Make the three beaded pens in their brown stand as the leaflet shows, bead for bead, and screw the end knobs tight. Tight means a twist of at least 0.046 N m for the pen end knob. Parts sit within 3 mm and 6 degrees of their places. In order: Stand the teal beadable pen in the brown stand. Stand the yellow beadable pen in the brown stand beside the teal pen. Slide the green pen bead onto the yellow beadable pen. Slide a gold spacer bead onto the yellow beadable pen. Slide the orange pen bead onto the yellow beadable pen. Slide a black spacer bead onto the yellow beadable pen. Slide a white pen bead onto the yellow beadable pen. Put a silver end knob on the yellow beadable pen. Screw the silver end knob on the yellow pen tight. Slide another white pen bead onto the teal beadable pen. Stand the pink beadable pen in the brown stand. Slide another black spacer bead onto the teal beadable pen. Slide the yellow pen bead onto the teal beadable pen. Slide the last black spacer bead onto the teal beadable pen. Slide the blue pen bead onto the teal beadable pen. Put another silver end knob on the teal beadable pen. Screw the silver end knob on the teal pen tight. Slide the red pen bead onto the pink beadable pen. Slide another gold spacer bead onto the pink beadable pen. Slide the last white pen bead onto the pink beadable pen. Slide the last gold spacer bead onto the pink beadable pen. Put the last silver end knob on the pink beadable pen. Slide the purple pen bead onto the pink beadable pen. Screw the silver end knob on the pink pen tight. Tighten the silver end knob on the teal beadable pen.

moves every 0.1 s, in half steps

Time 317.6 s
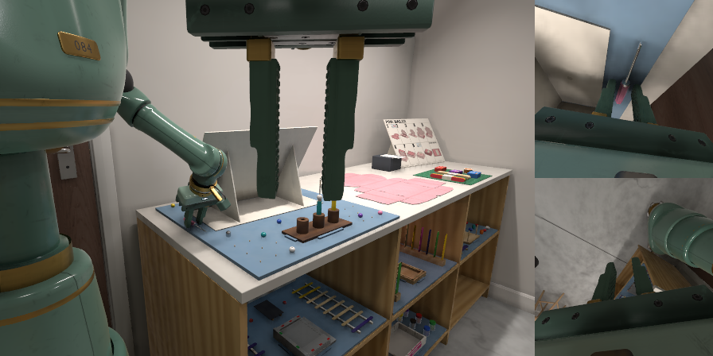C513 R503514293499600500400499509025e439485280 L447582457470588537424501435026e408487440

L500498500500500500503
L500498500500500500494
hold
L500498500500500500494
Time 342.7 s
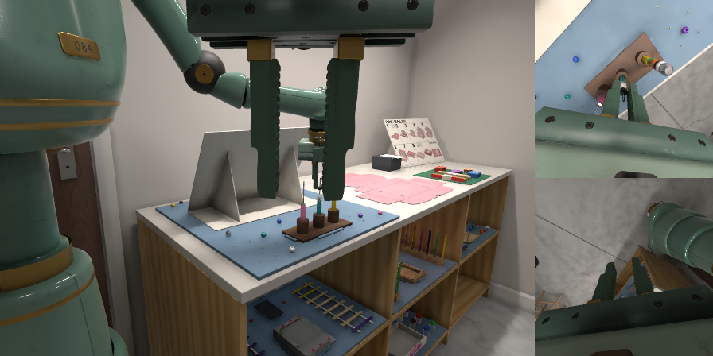C513 R503514293499600500400499509025e439485280 L534555453503599513597500475013e464482429

L500510500
L500510500
L500510500
L499508498
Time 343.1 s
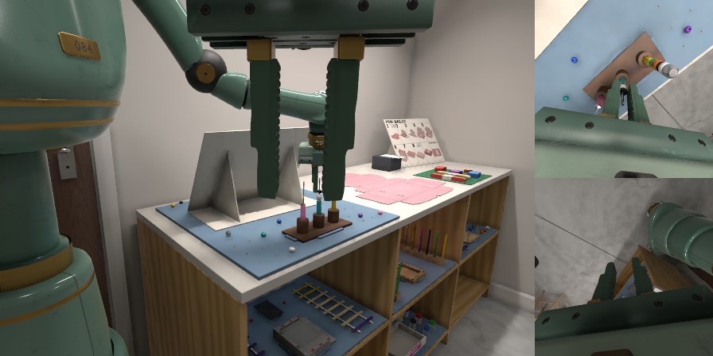C513 R503514293499600500400499509025e439485280 L534558453503599513597500475013e465481430

hold
hold
hold
L500498500500500500513
hold
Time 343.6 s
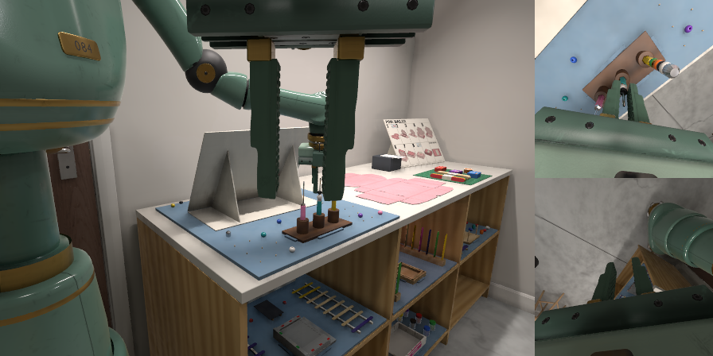C513 R503514293499600500400499509025e439485280 L534558453503599513597500475013e465481430

hold
hold
hold
hold
L498496501
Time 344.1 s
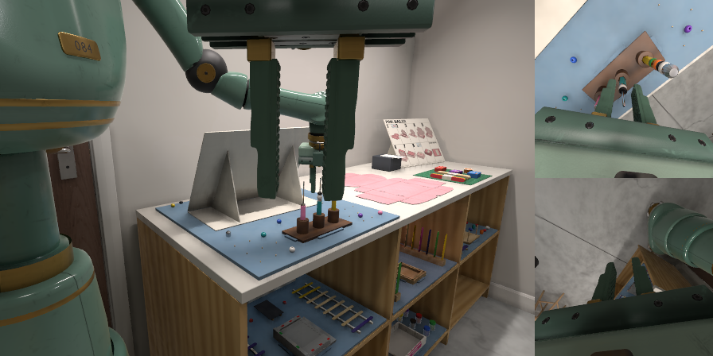C513 R503514293499600500400499509025e439485280 L534558453503599513597500475026e466481430

L498492501
L499484498
L500474500
L498468501e491504505
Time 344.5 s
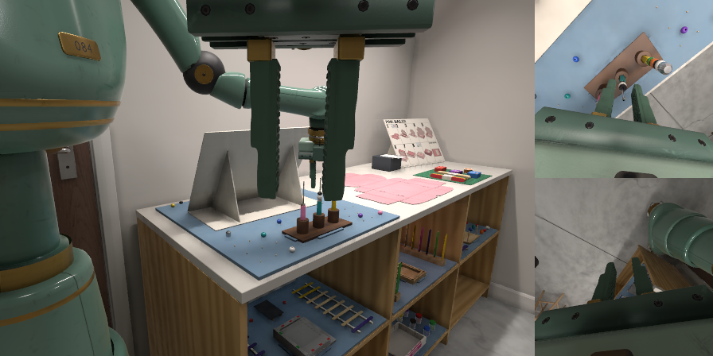C513 R503514293499600500400499509025e439485280 L534553453503599513597500475026e464482429

L496466501
L494466500
L490466495
L474468488
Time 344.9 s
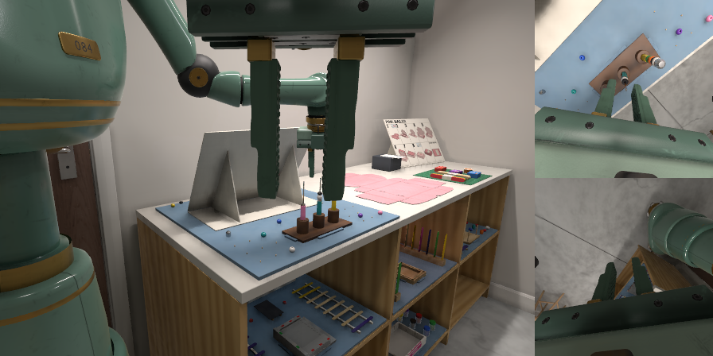C513 R503514293499600500400499509025e439485280 L533547452503599513597500475026e461484429

L457474479
L437482471
L420488467
L411496464501502502500
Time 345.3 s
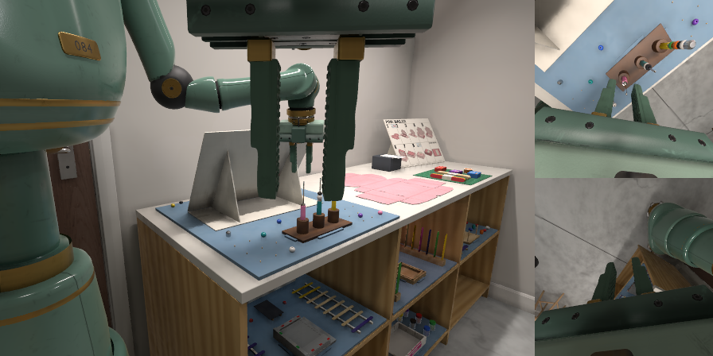C513 R503514293499600500400499509025e439485280 L518542446504599513597499475026e448490423

L406502463501504502500e408524473
L405508466501506502500
L405512466499508503500
L403514464499508503500
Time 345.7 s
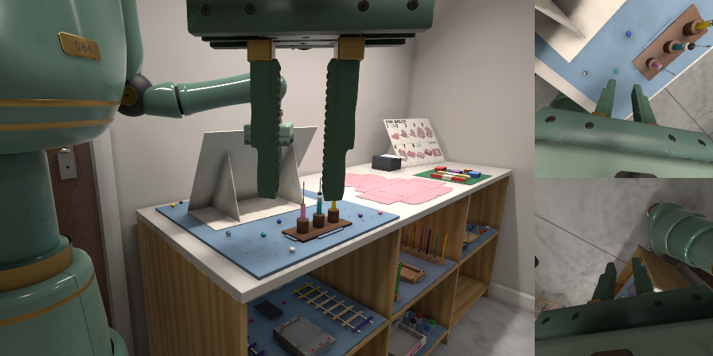C513 R503514293499600500400499509025e439485280 L500543439504599513596500471026e428494418

L405514466500508500500e400494489
L405516470500506500500
L407518478499504503500
L409524490e412476510
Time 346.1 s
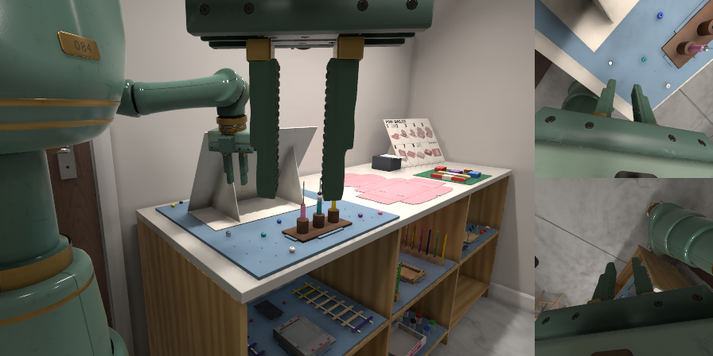C513 R503514293499600500400499509025e439485280 L478547433504599513594500466026e407492416

L410530502500498500500
L407532514500496500500
L404532521500494500500
L405532525500492500500
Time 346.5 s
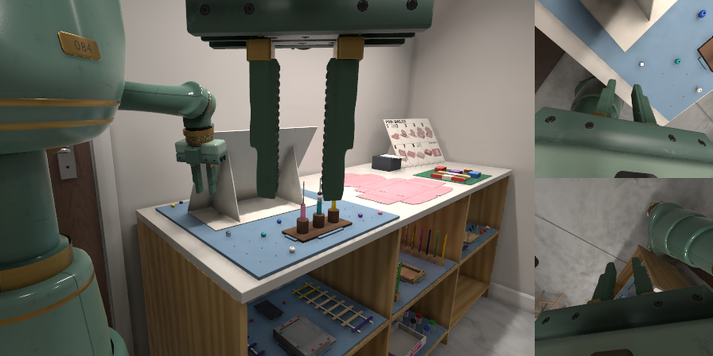C513 R503514293499600500400499509025e439485280 L458554436504599513595500470026e388484419

L404532530498490501500e433454520
L411530536498488501500
L416530545500484500500
L426526556500478500500
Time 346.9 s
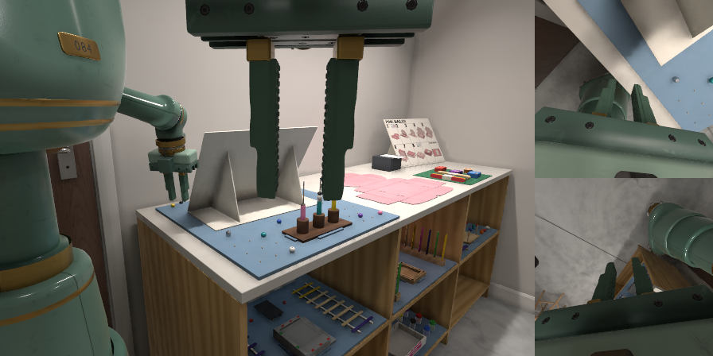C513 R503514293499600500400499509025e439485280 L439561444502599513598500480026e376475422

L435524563500472500500e478476521
L443520573498468501500
L446518581498464501500
L450516586500464500500
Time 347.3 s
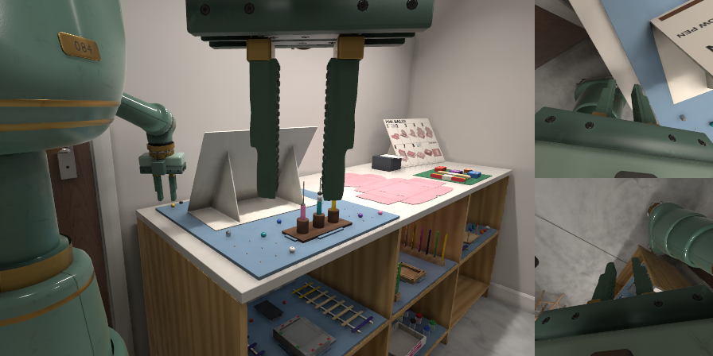C513 R503514293499600500400499509025e439485280 L427565460499599512600500505026e373471427

L452518587500464500500
L464520589497466499500
L476522587497466499500
L487524589500468500500
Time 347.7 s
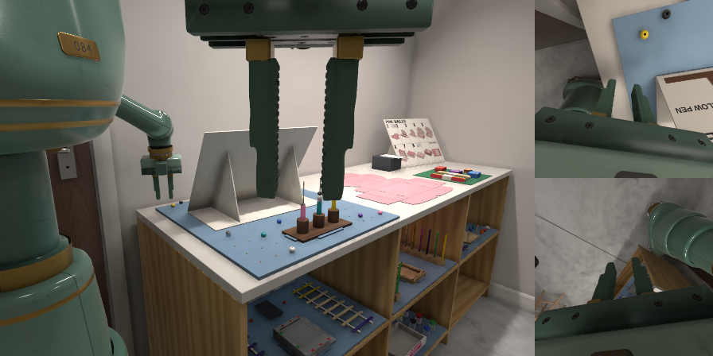C513 R503514293499600500400499509025e439485280 L419570478497599510595500530026e376471435

L493524587500470500500
L495522576500476500500
L497518563500480500500
L498518543500486500500
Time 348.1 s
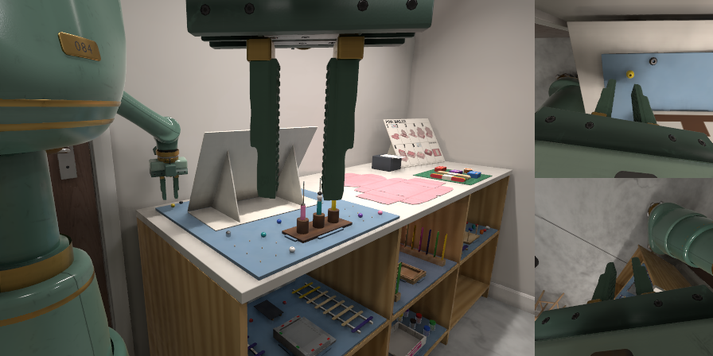C513 R503514293499600500400499509025e439485280 L419575492495600509589500545026e386475444

L499518526500492500500
L500518511
L501518504
L500516500
